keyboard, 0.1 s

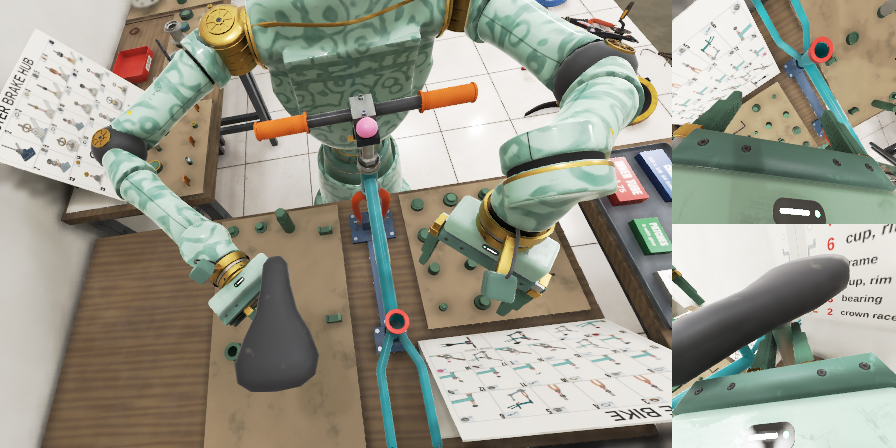R -132 476 50, 71 9 -69, -70 0 -72, 21. L 125 443 115, -16 97 -20, -78 0 63, 110. Base. Camera 787, -11 90 43, 99 13 0

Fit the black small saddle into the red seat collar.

R> d20 r13 w2 x21
